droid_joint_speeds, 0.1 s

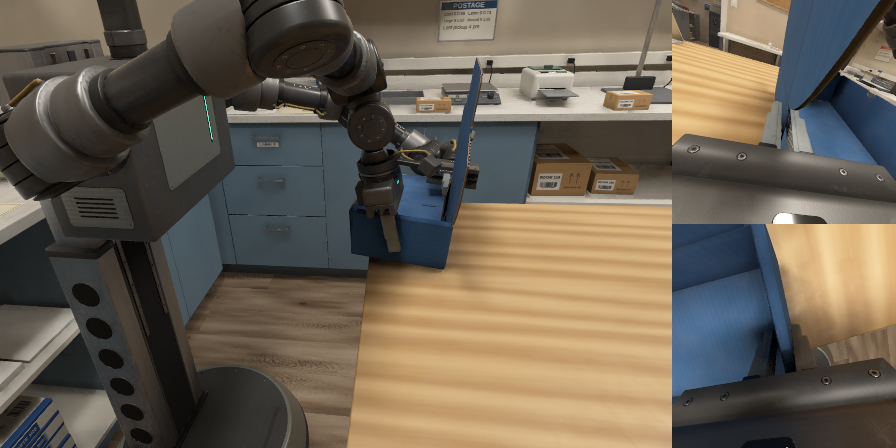R joints 115 8 -114 107 -67 7 13, 517 -73 46, 21 -2 -98, -9 -100 0, 20. L joints 75 32 -111 58 42 68 -75, 624 127 61, -13 -99 0, -99 13 7, 8. Torso joints 676. Base. Camera 533 -710 413, -16 87 -46, 99 16 -4

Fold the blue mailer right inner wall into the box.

[0.00, 0.00, 0.00, 0.00, 0.00, 0.00, 0.00, 0.84, 0.00, 0.00, 0.00, 0.00, 0.00, 0.00, 0.00, 0.95, 0.000, 0.000, 0.000, 0.00]
